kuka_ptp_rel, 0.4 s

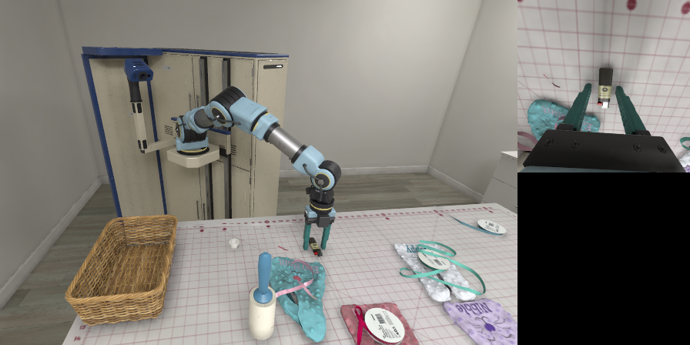R joints 24 62 31 65 -30 62 54, 833 -242 927, -1 0 -100, 73 68 -1, 46. Torso joints 730. Camera 1071 -896 1482, -52 74 -42, 81 59 3

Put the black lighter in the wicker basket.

PTP_REL {A1 -0.08, A2 0.11, A3 -0.02, A4 -0.26, A5 0.04, A6 0.14, A7 -0.06}
GRIP(0.0)
